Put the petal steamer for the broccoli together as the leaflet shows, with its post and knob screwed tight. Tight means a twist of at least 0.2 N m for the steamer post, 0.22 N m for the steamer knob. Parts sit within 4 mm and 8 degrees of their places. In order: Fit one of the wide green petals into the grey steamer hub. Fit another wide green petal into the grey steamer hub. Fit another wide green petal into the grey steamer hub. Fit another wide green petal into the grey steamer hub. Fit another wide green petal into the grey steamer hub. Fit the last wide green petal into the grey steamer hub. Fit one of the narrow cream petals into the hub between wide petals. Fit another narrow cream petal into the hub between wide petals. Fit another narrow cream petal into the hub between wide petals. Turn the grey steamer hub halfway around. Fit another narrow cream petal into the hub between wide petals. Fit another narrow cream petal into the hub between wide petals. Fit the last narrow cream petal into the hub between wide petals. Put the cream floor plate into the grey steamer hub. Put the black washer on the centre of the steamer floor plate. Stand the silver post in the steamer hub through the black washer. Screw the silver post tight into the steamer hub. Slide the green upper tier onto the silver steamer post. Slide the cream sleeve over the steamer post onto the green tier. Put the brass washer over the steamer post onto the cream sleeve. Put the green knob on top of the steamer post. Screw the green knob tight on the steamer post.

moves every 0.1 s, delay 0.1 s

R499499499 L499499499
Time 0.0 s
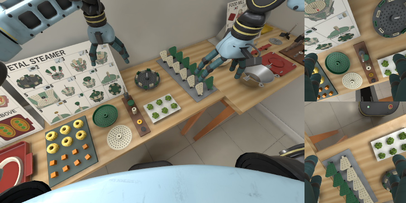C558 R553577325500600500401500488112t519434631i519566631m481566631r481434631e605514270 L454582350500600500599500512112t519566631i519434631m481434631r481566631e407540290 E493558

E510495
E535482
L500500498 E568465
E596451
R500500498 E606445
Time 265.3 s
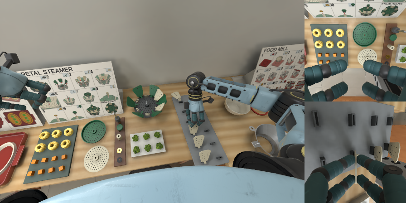C558 R554641307511582444514443419000t518493631i519509631m481509631r481493631e604575289 L409579298500600500599500515020t519518609i519482609m481482609r481518609e372545234 E491557

R501493499m500490496
R500490499i500490496
R499488499
R500487499
R500487499
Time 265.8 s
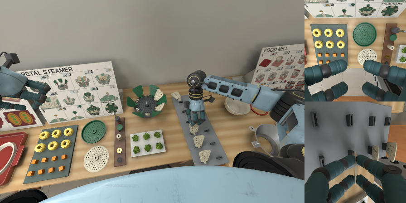C558 R554638307511583445515444419000t518494631i519508631m481507631r481492631e604574288 L409579298500600500599500515020t519518609i519482609m481482609r481518609e372545234 E491557

R500490499499500500500
R500493499
hold
hold
hold
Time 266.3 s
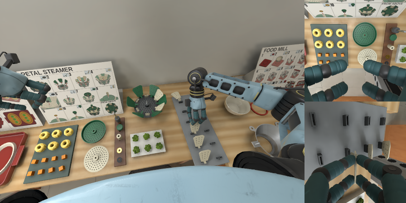C558 R554634307511582444514443419000t518494631i519508631m481507631r481492631e605573289 L409579298500600500599500515020t519518609i519482609m481482609r481518609e372545234 E491557

R500499499
hold
R500498499
R500494500
R500487500
R500477499
R500468498500498500500e504486503
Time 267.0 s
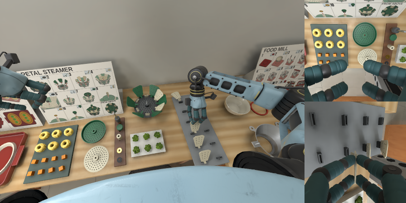C558 R553632307511582444515443419000t518494631i519508631m481507631r481492631e605572289 L409579298500600500599500515020t519518609i519482609m481482609r481518609e372545234 E491557

R497463498500492500500e500480509
R493462499500485500500e493477516
R488469500499479500500e486478521
R485478500499476500500e481479524
R483487501499475500500t500506498m500492497r500508497e477480525
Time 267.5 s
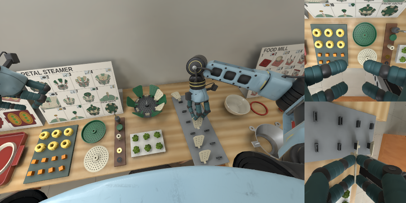C558 R550617307521582447531443424000t518494631i519508631m481507631r481492631e602563295 L409579298500600500599500515020t519518609i519482609m481482609r481518609e372545234 E491557

R481493501500475500500e474480525
R480496501500475500500e471479524
R479498501500475500500e469478523
R478499501500475500500e468477521
R478500500500475500500e465476520
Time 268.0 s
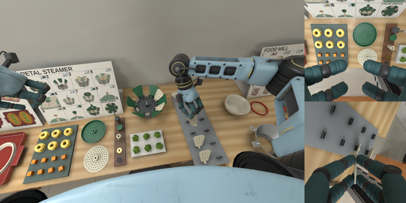C558 R543615308537582457553443438000t518494632i519508631m481507631r481492631e594556302 L409578298500600500599500515020t519518609i519482609m481482609r481518609e372545234 E491557

R478499499500476501500e465474517 Le500500501
R478499498500476501500e463473515
R479499498500475501500e464476512
R479499498500475500500e465481510
R481500499500475500500e467482507
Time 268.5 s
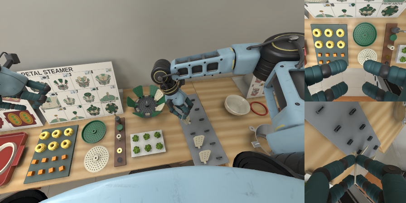C558 R534616308550582472572443460000t518494632i519508631m481507631r481492631e580546310 L409579298500600500599500515020t519518609i519482609m481482609r481518609e373545234 E491557

R481499499500475500500e468483505
R481499499500475501500
R481499499500475501500
R481499499500475501500
R482500498500475500500
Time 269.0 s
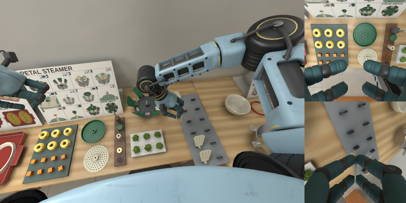C557 R526615311557582491581443488000t518494632i519508631m481507631r481492631e567540315 L409578300500600500599500515020t519518609i519482609m481482609r481518609e373545236 E491557

R483500497500475500500
R484500497500475500500
R485500498500475500500
R485500498500475500500
R485500499500475500500
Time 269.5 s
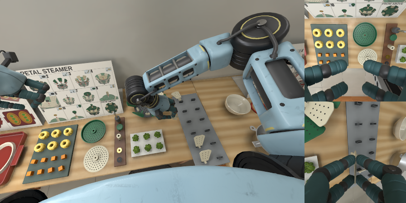C557 R519615311557582511580442517000t518494632i519508631m481507631r481492631e558539315 L409578300500600500599500515020t519518609i519482609m481482609r481518609e373545236 E491557

R485499499500475501500
R486499500500475501500
R486499500500475500500
R487500500500475500500
R487500500499475500500r500509496
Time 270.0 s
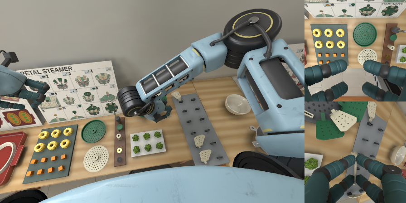C557 R512615312549582530569442544000t518494632i519508631m481507631r481492631e552537315 L409578300500600500599500515020t519518609i519482609m481482609r481518609e373545236 E491557

R488500500499475500500
R488499501500475500500
R489499501500475500500
R489499501500475500500
R489500501500475500500
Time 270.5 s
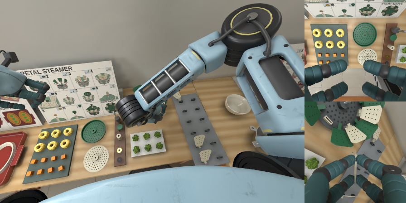C557 R507615313536582545549442565000t518494632i519508631m481507631r481492631e550535314 L409578300500600500599500515020t519518609i519482609m481482609r481518609e373545236 E491557

R490500502500475500500
R490500503500475500500
R490500504500475500500e509497501
R489501505500474500500
R489501506500475501500
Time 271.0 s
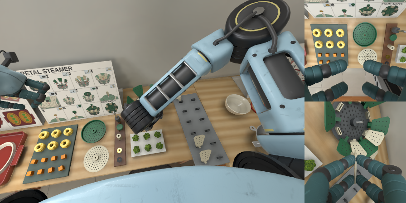C558 R502615312519582554523442578000t518494632i519508631m481507631r481492631e551532311 L409578298500600500599500515020t519518609i519482609m481482609r481518609e373545234 E491557

R489500507500475501500
R489501508500475501500
R489508507500478500500
R490518506500483500500
R493527503500489500500
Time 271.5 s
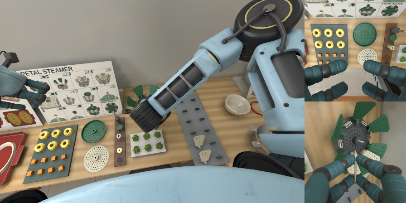C558 R496617315500582558496443582000t518494632i519508631m481507631r481492631e555531311 L409578298500600500599500515020t519518609i519482609m481482609r481518609e373545234 E491557

R495533501
R498531499
R500526499
R501516499
R501508499
